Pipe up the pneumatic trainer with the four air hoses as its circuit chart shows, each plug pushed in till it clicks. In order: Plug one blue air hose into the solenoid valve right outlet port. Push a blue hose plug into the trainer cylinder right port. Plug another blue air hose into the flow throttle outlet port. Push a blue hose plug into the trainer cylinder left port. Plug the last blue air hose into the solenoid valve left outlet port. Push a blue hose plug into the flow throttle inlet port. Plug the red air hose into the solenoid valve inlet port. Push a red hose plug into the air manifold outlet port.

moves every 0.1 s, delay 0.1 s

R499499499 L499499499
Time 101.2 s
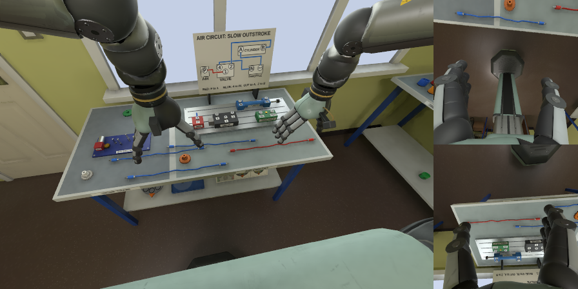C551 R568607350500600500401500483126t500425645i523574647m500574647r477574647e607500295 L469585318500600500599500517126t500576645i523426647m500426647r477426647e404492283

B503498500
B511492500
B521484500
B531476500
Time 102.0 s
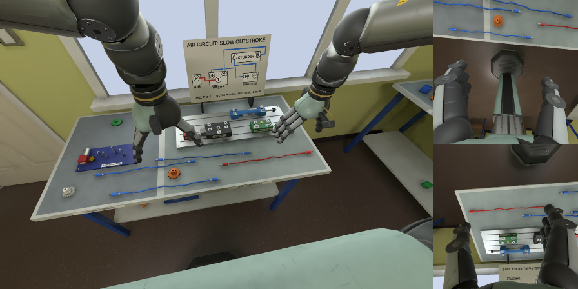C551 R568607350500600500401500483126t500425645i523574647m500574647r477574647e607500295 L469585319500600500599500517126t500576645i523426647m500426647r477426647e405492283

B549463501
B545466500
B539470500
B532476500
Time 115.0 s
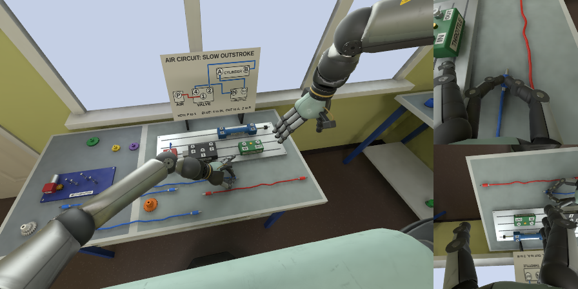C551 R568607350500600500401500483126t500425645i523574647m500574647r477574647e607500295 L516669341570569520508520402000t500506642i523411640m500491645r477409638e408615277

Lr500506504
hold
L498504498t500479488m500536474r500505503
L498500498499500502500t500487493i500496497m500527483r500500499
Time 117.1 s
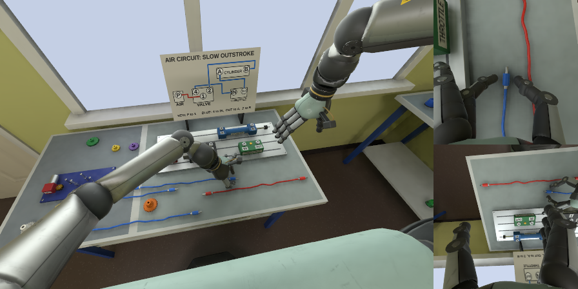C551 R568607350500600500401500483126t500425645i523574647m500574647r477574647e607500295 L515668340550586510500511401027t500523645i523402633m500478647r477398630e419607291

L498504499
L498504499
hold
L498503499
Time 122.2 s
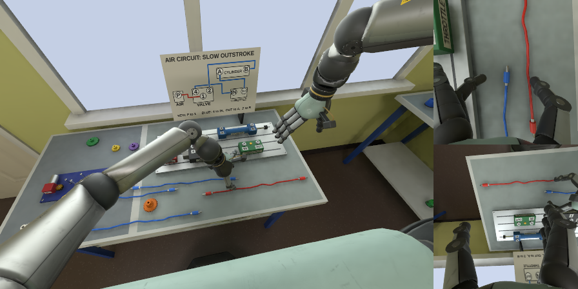C551 R568607350500600500401500483126t500425645i523574647m500574647r477574647e607500295 L515663340540591509500509400072t500552645i523397629m500462640r477398629e424601296

L500499499500500503500t500491494m500509493e504490507
L500500498500500503500t500491491m500510497
L500499499500500503500t500491488m500509499e504490508
Lt500491488m500506499
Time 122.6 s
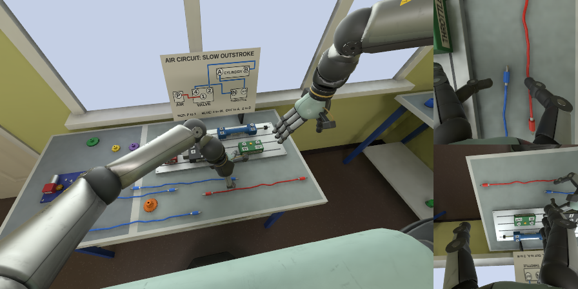C551 R568607350500600500401500483126t500425645i523574647m500574647r477574647e607500295 L515664340536593509500509400048t500540639i523397629m500474631r477398629e426598299

L500499499500500501500t500491492m500504499
Lt500492497m500502500
L499499499t500493499
Lt500494500
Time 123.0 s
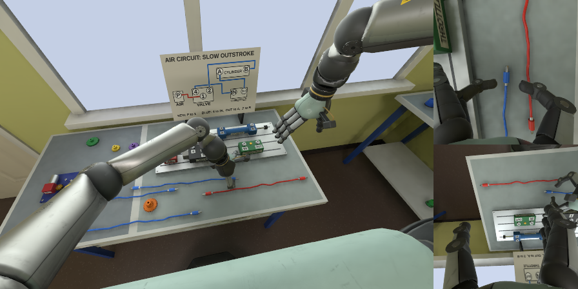C551 R568607350500600500401500483126t500425645i523574647m500574647r477574647e607500295 L516664340534594509500509400032t500529628i523397629m500479631r477398629e426597300

Lt500497500
Lt500496499i500501501m500506497r500501501
R499496499e498497503 L499496499t500498501i500501500m500501500r500500499e502495501
R499489499e498491503 L499490499t500499500m500502499e502489501
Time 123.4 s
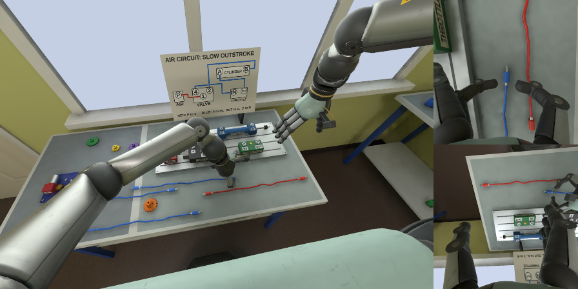C551 R568607350500600500401500483126t500425645i523574647m500574647r477574647e607499295 L516664340534594508500509400025t500524628i523397629m500482630r477398630e426597300

R499482498e499484502 L499483499t500498500i500499499m500497501r500499499e502482501
R499477498e499480501 L499478498i500498498e502478501
R500473498e498477500 L499472498t500499500m500498501r500497498e502476502
R500473499e498477501 L499473498i500496496r500497497e502477502
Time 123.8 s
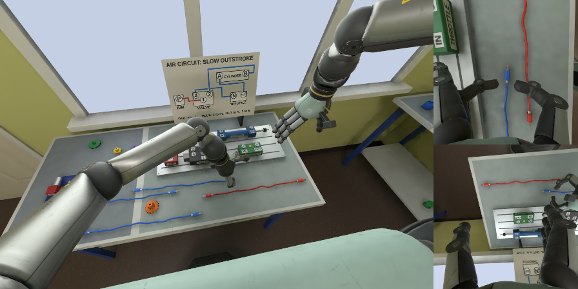C551 R568606350500600500401500483126t500425645i523574647m500574647r477574647e607498294 L515663340534594508500509400025t500523629i523401632m500480630r477400631e426595300

R499477499e498479502 L499477499i500497497r500498498e502478501
R499479499e498480503 L500479499i500497498e503479501
R499479499e498480502 L500479499e503479501
R499478498e498480502 L499479499i500496496e502479501
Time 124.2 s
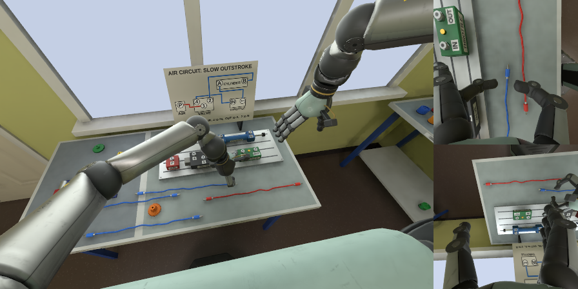C551 R568605350500600500401500483126t500425645i523574647m500574647r477574647e607498294 L516662340534594508500509400026t500523629i523400632m500479631r477397629e426595300

R499479498e498480502 L499479499i500498498e502479501
R499479498e498480503 L499479499e502479501
R499479499e498480503 L499479499e502479500
R499479499e499480503 L499479498e502479500
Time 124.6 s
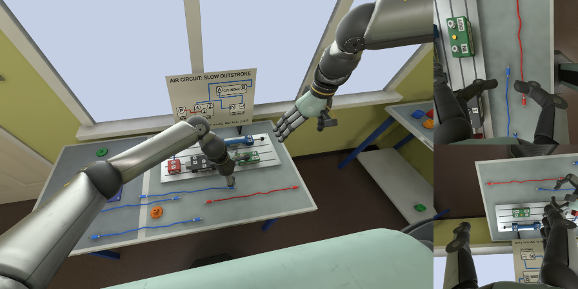C551 R568605350500600500401500483126t500425645i523574647m500574647r477574647e607498294 L516662341534594509500509400026t500523629i523398629m500479631r477397629e426595300

R499477499e499479502 L499478498e502477501
R499480498e498480503 L499480499e502478501
R499485498e498483505 L499485499e502482500
L499493498
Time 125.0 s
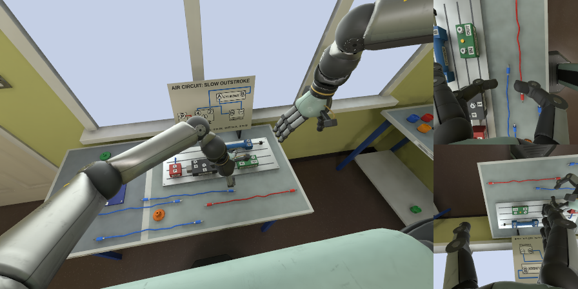C551 R568606350500600500401500483126t500425645i523574647m500574647r477574647e607499294 L515663341534594509500509400026t500523629i523398629m500479631r477397629e426596300

hold
hold
R499497499
hold
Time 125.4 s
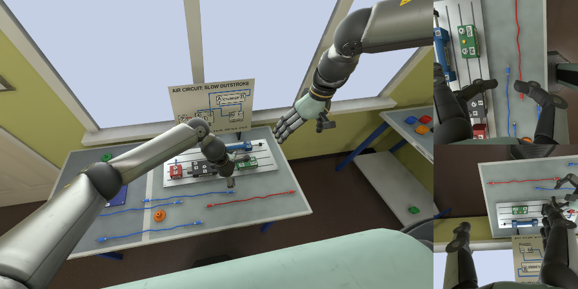C551 R568607350500600500401500483126t500425645i523574647m500574647r477574647e607500294 L515664340534594508500509400026t500523629i523398629m500479631r477397629e426597299

hold
Lt500503504m500497503
Lt500515513m500483513
Lt500535518m500464517
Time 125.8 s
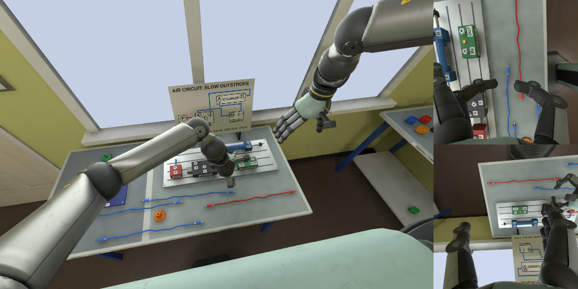C551 R568606350500600500401500483126t500425645i523574647m500574647r477574647e607500294 L515664340534594509500509400029t500524631i523398629m500478633r477397629e426597300

Lt500546512m500454511
Lt500538504m500468503
Lm500481498
Lt500510498
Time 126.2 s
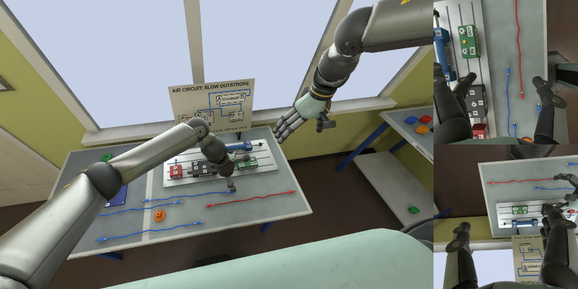C551 R568606350500600500401500483126t500425645i523574647m500574647r477574647e607500294 L515664340534594509500509400120t500569647i523398629m500432648r477397629e426597299

hold
Lm500498500
hold
L499499500
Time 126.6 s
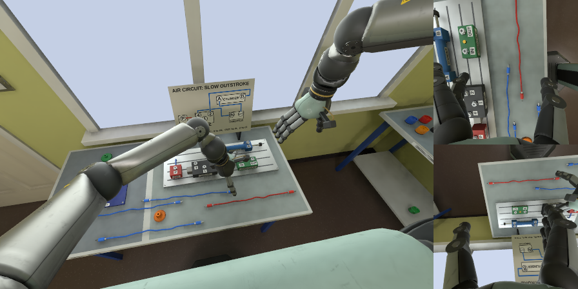C551 R568606350500600500401500483126t500425645i523574647m500574647r477574647e607500294 L515664340534594509500509400126t500575645i523398629m500426646r477397629e426597300

L499499500501502500500
L499499501503504500500
L499499502504505501500e502502498
L498499504504505501500
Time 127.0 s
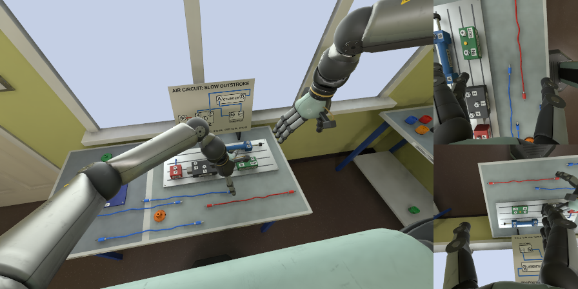C551 R568607350500600500401500483126t500425645i523574647m500574647r477574647e607500294 L515664341534593510495513401126t500576645i523398629m500426647r477397629e426597299

L498500504505507501500e501504497
L497500506507508501500e500506496
L496500506508509501500e499506496
L495500507508510502500e499505496
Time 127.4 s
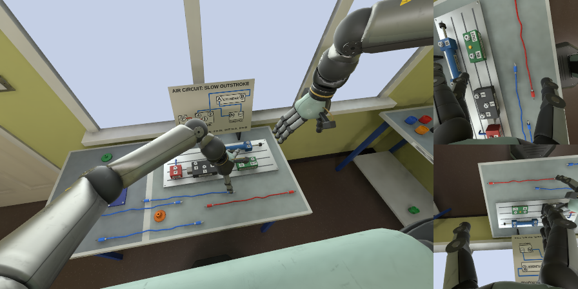C551 R568607350500600500401500483126t500425645i523574647m500574647r477574647e607500295 L515664344534593515483521404126t500576645i523398629m500426647r477397629e426600298

L495500508509512503500e500506496
L495500508510513503500e500507495
L493501509510513504500e499507495
L492501509510514505500e499507495
